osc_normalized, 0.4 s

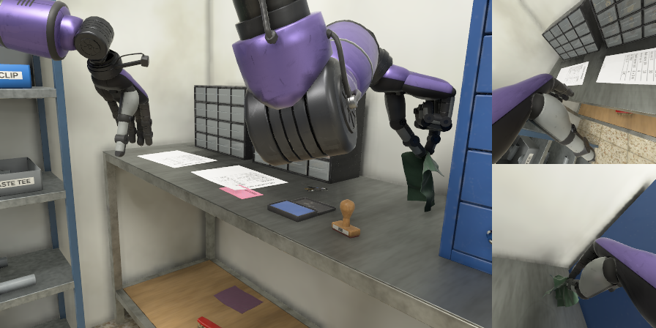R 639 -847 1045, 7 -28 -96, 20 -94 29, 0, tips 27 71 215, 29 95 217, 12 79 110, -18 75 98, -39 73 89. L 764 -25 1008, 0 0 -100, -100 0 0, 168, tips 26 19 216, 37 -182 218, 7 -183 219, -22 -184 213, -49 -181 180. Camera -349 -502 1207, 97 11 -22, 11 -99 1

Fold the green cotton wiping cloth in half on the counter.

[-0.059, 0.284, -0.084, -0.074, -0.018, 0.001, 1.00, 0.000, 0.000, 0.000, 0.000, 0.000, 0.000, 0.000, 0.000, 0.000, 0.000, 0.000, 0.000, 0.000, 0.000, 0.000, 0.000, 0.000, 0.000, 0.000, 0.000, 0.000, -1.00, 0.000, 0.000, 0.000, 0.000, 0.000, 0.000, 0.000, 0.000, 0.000, 0.000, 0.000, 0.000, 0.000, 0.000, 0.000]
